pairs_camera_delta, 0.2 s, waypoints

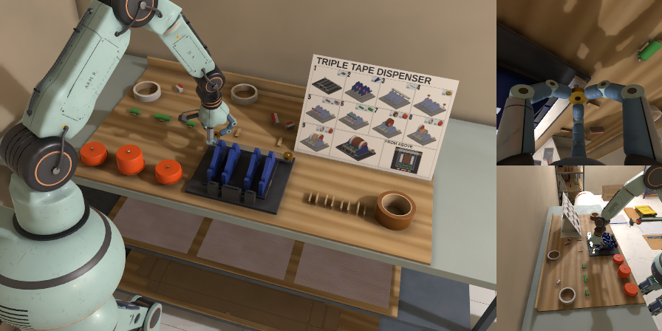R -99 -91 1505, 3 59 81, 20 -80 57, 22, tips 0 -21 131, 16 8 132, -17 8 132. Base. Camera 1035, 3 -72 -69

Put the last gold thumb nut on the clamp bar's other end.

position x=+0 y=+2 z=+2 rotation rx=+0.0 ry=-0.1 rz=-0.1 grip=-14 thumb thumb_x=+0 thumb_y=+5 thumb_z=-3 index index_x=-3 index_y=-3 index_z=-2 middle middle_x=+4 middle_y=-3 middle_z=-2 | base forward=-1 left=+0 turn_left=+0.0
